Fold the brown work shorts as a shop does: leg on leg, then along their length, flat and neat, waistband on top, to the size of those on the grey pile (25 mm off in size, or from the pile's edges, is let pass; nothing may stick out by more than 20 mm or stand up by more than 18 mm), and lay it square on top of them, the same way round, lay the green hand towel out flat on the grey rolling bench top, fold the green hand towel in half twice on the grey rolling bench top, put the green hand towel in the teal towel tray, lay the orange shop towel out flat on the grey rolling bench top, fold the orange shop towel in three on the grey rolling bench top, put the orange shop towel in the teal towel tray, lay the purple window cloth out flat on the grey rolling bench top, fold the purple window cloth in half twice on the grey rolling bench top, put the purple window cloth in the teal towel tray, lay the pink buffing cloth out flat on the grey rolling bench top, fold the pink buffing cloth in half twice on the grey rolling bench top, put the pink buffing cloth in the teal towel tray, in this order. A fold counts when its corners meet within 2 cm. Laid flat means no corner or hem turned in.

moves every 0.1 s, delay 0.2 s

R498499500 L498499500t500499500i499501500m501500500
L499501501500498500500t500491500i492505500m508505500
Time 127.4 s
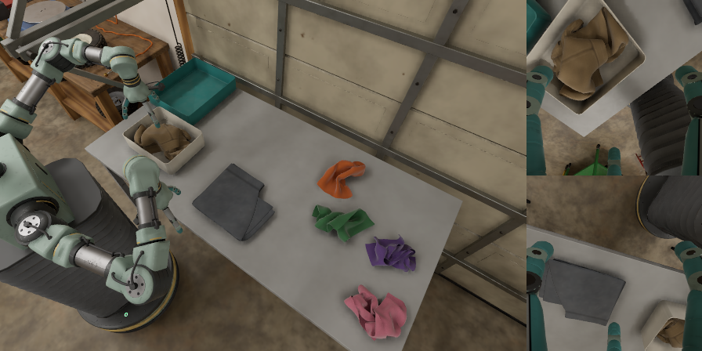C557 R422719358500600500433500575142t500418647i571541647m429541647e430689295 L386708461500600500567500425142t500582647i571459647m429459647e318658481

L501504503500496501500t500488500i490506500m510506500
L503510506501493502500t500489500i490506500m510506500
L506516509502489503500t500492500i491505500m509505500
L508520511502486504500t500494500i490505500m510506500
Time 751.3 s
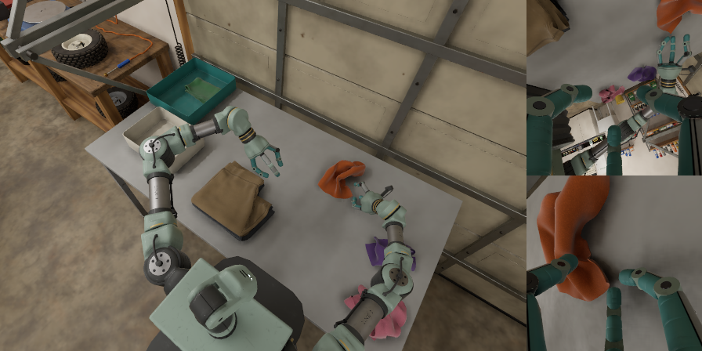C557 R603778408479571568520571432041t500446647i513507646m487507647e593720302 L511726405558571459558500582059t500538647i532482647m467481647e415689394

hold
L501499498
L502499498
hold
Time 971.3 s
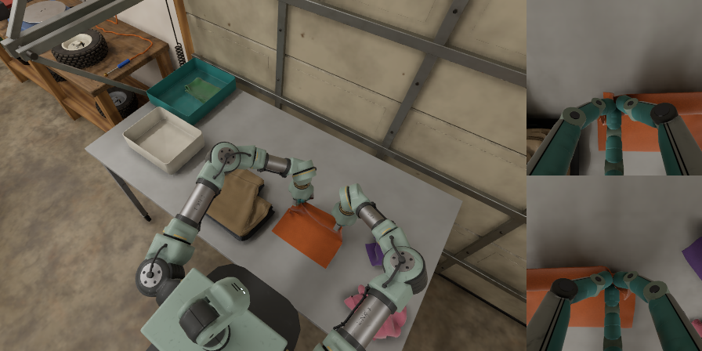C557 R577766372505600507542504409003t500489647i506503647m490502646e587684302 L539767398505600507600495491000t500511647i504496647m494496646e471682382

R507507507 L506507509
R505505506 L504504505499500501500
R502502503500500500500 L501502502
L500500500
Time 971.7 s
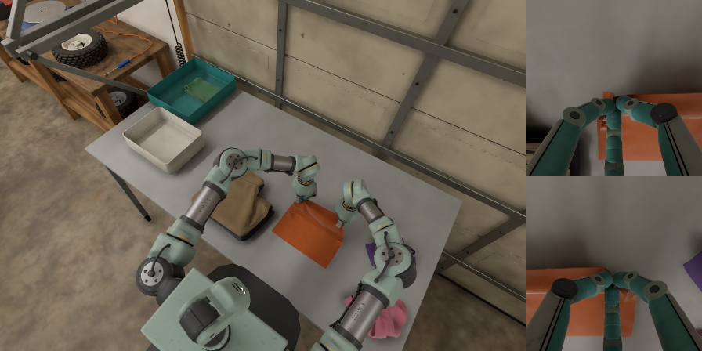C557 R580769376504600505542503409003t500489647i506503647m490502646e584688305 L542770402503600505600497491000t500511647i504496647m494496646e476686380

hold
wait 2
R498498496 L498497498
R497497493 L497496497
R496495490 L496494494501500499500
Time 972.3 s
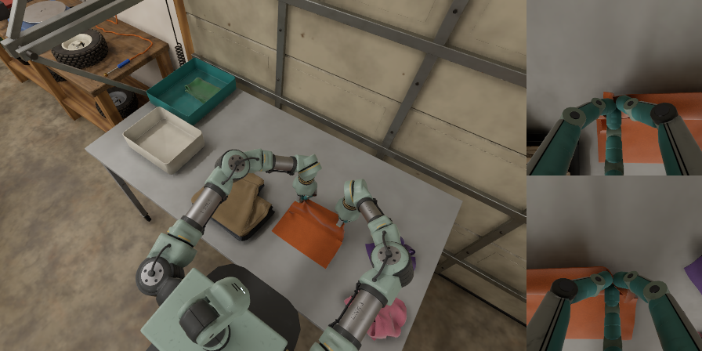C557 R580770376504600505542503409003t500489647i506503647m490502646e584689306 L543770402503600505600497491000t500511647i504496647m494496646e477687380

R494494488501500499500 L494493491
R492494486 L492492489502500498500
R491494485502500499500 L490492488
R490494485502500499500 L489491487502500498500
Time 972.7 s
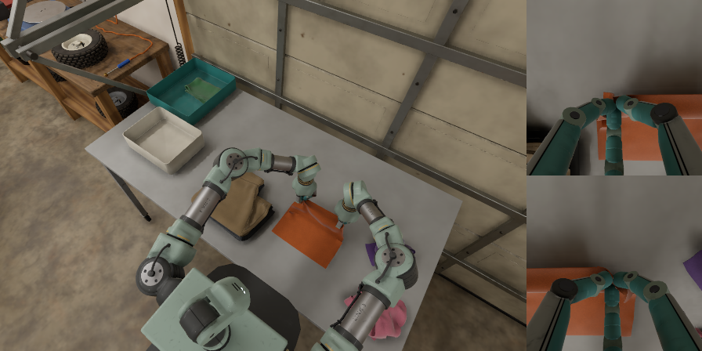C557 R579768373504600506542503409003t500489647i506503647m490502646e586686303 L541769400504600506600497491000t500511647i504496647m494496646e474684381

R489494484503500498500 L488492487503500498500
R489495484503500498500 L488494485503500498500
R489496484503500498500 L488495485503500498500
R489498484503500498500 L488498484503500498500
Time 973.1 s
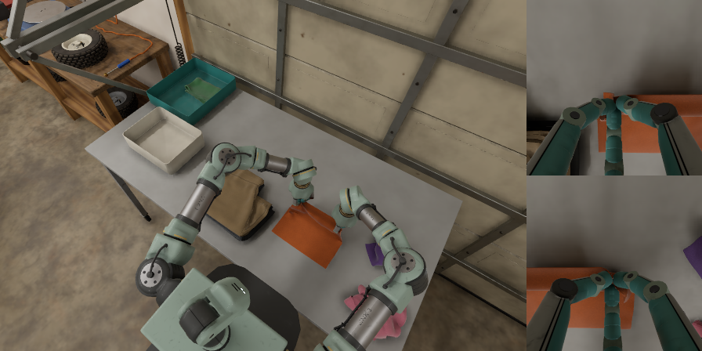C557 R576767369506600508542505409003t500489647i506503647m490502646e589683299 L538766397506599508599495491000t500511647i504496647m494496646e470681382

R488499485503500498500 L489499484503500498500
R488500485503500498500 L488502484503500498500
R488502484503500498500e502495496 L488503484503500498500
R489503484503500497500 L488505485503500497500
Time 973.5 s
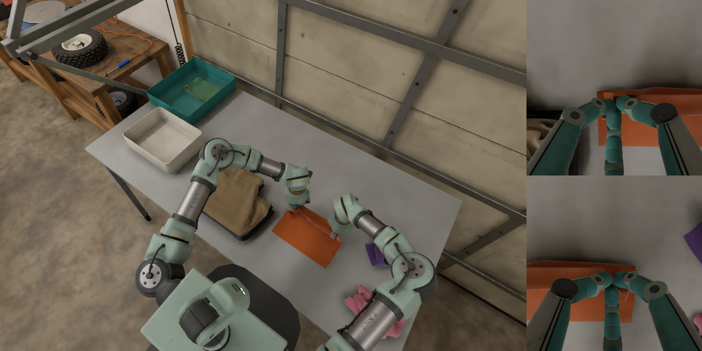C557 R572766363509599513542508410003t500489647i506503647m490502646e592680295 L534766391509599513599492491000t500511647i504496647m494496646e464677383

R489505484503500497500 L489505485504500497500
R490507484503500497500 L490507486504500497500
R491509485504501498500 L491507487504500498500
R492509486503500498500 L492509488503500498500
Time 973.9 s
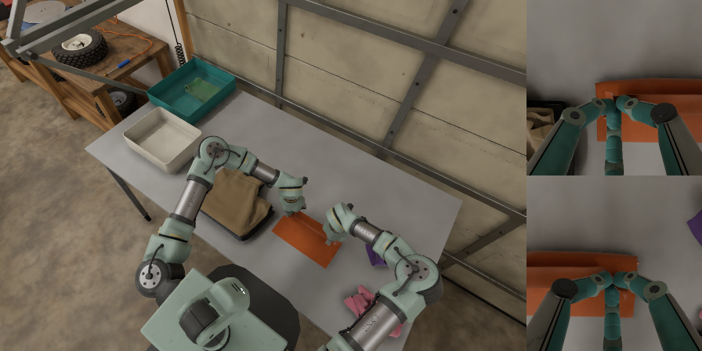C557 R568768358512598516543510410003t500489647i507503647m490502646e593678294 L531768386512598516599489490000t500511647i504496647m494496646e462676384

R493509488503500498500 L492509490503500498500e502502500
R494507491502500498500 L493507492
R494504494 L495504494502500499500
R496501496501500499500 L497502496
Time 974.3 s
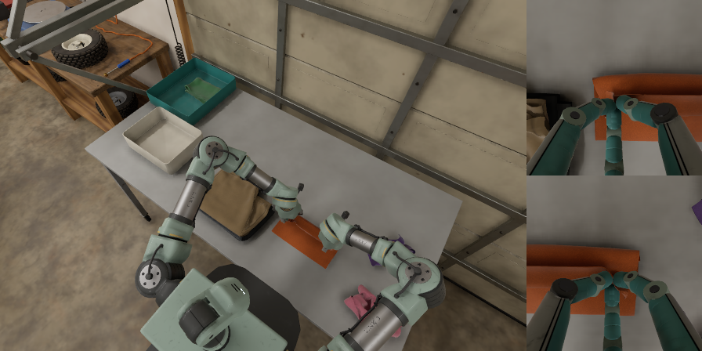C557 R565772353515597521543513411003t500489647i507503648m490502646e594680292 L528772382515597521599487490000t500511647i504496647m494496646e461676384

R498500498
hold
hold
R499499498 L499499498
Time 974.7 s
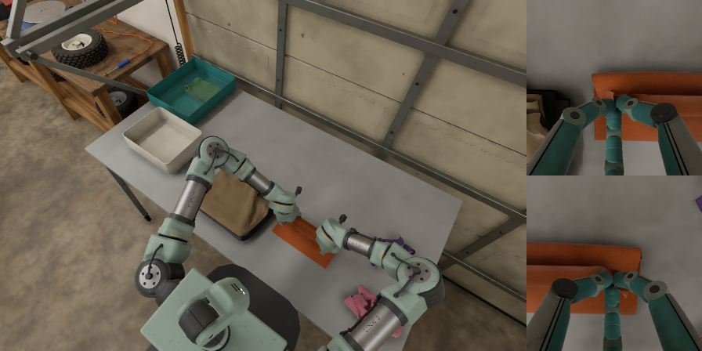C557 R564773352516596522543513411003t500489647i507503647m490502646e594680293 L527773381516596522598486489000t500511647i504496647m494496646e461676384

R499500497 L498500497501500499500
R498501496501500499500 L497502495
R497502495502500499500 L495504494502500499500
R496503494503500498500 L495504492502500499500
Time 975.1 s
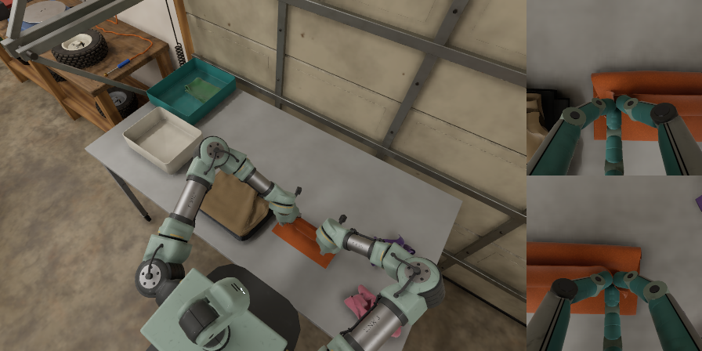C557 R564773352516596522543514411003t500489647i507503647m490502646e594680293 L527773380517596523598486489000t500511647i504496647m494496646e461676384

R495503493 L494504491502500498500
R495504492502501498500 L495504491502500498500
R495504492502501498500 L495505491502500498500
R495504492503500498500 L495505491503500499500
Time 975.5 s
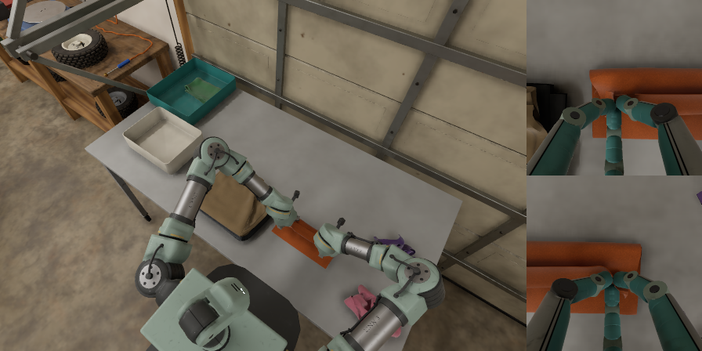C557 R563775350518595525543515411003t500489647i507503647m490502646e594681293 L525775377518595525598484489000t500511647i504496647m494496646e461678385

R495503492 L494505491502500499500
R495503493502500499500 L493504491502500499500
R495503494 L493503491502500499500
R495502495501500499500 L494502493
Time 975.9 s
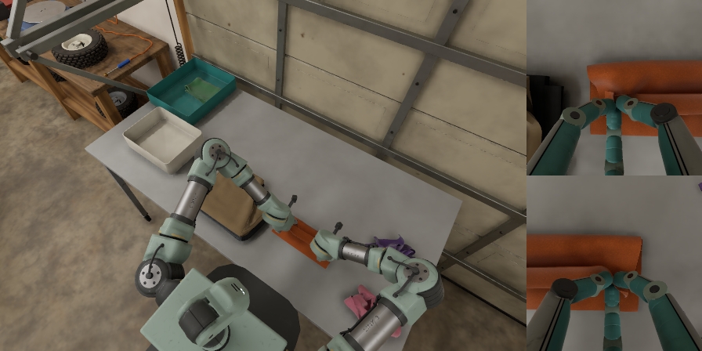C557 R561776347519594528543517411003t500489647i507503647m490502646e594682293 L523777375520594528598483489000t500511647i504496647m494496646e462679385

R496501496501500499500 L496501495
R498500497
L499499498
hold
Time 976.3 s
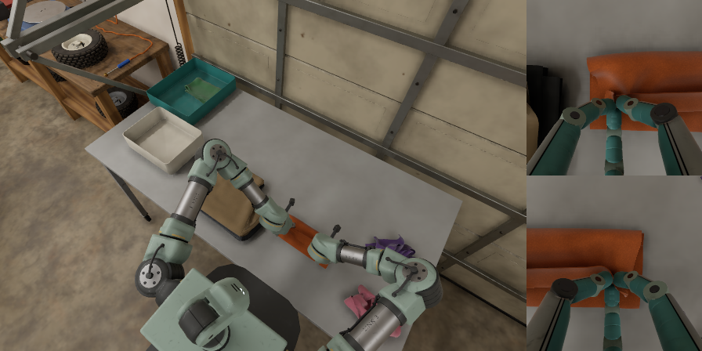C557 R560777346520594529543518412003t500489647i507503647m490502646e594683293 L522778373520594529598483488000t500511647i504496647m494496646e463680385

hold
R500497500 L500496500
R500494501499500500500 L501493502499500500500
R501490504498500501500 L503488505498500501500
R502487506497500502500 L505486508497500502500
R504485509496499503500 L507484511496500502500
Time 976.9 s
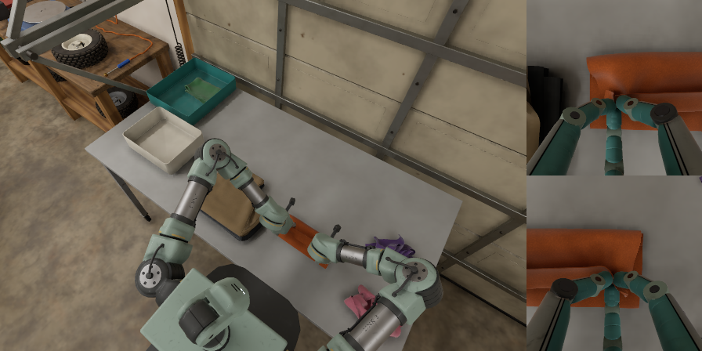C557 R560776347520594528543517411003t500489647i507503647m490502646e594682293 L522776374520594528598483488000t500511647i504496647m494496646e462678385

R506485510496499503500 L509483513496500502500
R508485511496500503500 L510483514496500503500
R509484512496500503500 L510484514496500503500
R510485513496500503500 L511487515496500503500
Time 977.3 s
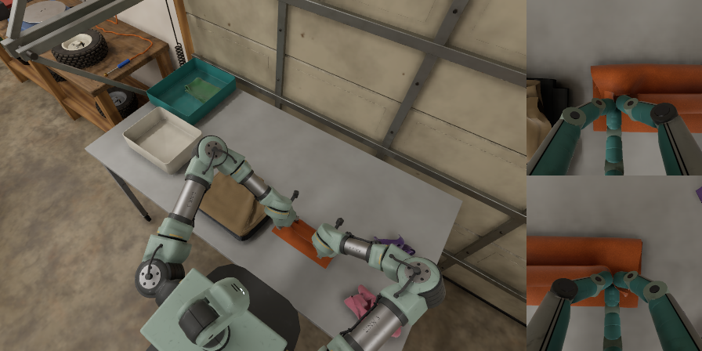C557 R562771350516596523543514411003t500489647i507503647m490502646e594679292 L525771378517596523598485489000t500511647i504496647m494496646e460675384

R511487515496500503500 L511488516496500503500
R511490516496500503500 L512490516496500503500
R511491518496500503500 L513490515496500503500
R511493518496500503500 L513492516496500503500
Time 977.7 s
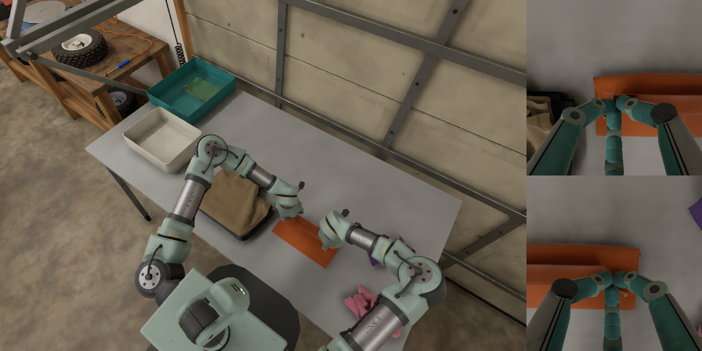C557 R566767356513598518543511410003t500489647i507503647m490502646e593677293 L530767384513597518599489490000t500511647i504496647m494496646e461674384

R512494519496500503500 L513492517496500502500
R513496518496500503500 L512495518496500502500
R514498518496500502500 L512497518497500502500
R513500518497500502500 L512501517497500503500
